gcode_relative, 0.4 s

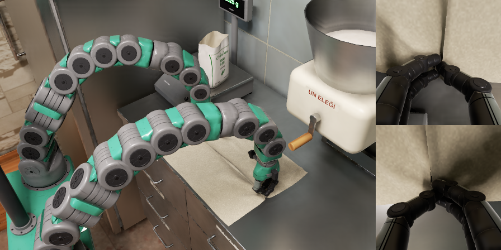R 729 -254 920, 1 0 -100, 98 21 1, 0, tips 0 -1 144, 12 -1 146, -12 0 146. L 652 78 920, 1 0 -100, -98 -21 -1, 0, tips 0 5 146, 12 -5 147, -12 -4 147. Camera 243 -952 1966, 24 71 -66, 92 -38 -6

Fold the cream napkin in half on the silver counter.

T1 G91 G1 X0.0 Y0.1 Z0.6 A0.0 B0.0 C0.0 S27.8
T1 M100 (thumb) 0.0 -41.8 12.8
T1 M100 (index) 0.0 34.5 8.6
T1 M100 (middle) 0.0 36.4 8.6
T2 G91 G1 X0.0 Y0.0 Z0.0 A0.0 B0.0 C0.0 S36.0
T2 M100 (thumb) 0.0 45.6 11.4
T2 M100 (index) 0.0 -39.8 8.4
T2 M100 (middle) 0.0 -39.8 7.7
